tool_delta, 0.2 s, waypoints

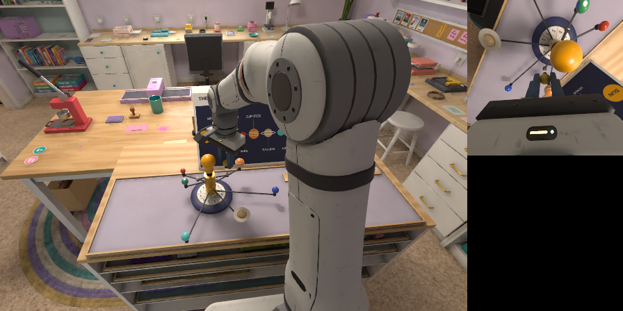R -22 491 505, 1 100 0, -76 0 65, 20. Base. Camera 658, 0 67 74, 100 0 0

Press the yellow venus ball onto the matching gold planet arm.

R499499509500500500494 B500500500
